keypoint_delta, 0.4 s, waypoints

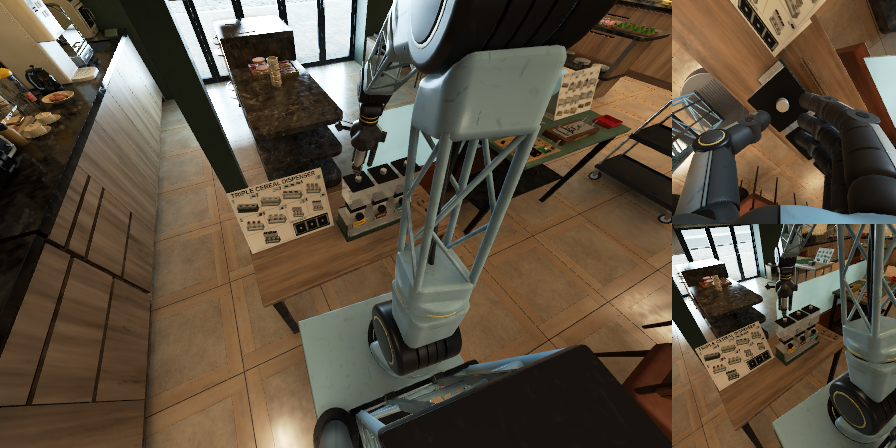R 90 535 671, -4 100 8, 32 -6 94, 36, tips 0 -31 176, 30 28 178, 0 29 178, -30 28 178. Base. Camera 937, 0 80 60, 100 0 0

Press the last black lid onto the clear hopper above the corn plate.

R500452501499501494502500502t500500500i500500500m500501500r500500500 B500500501
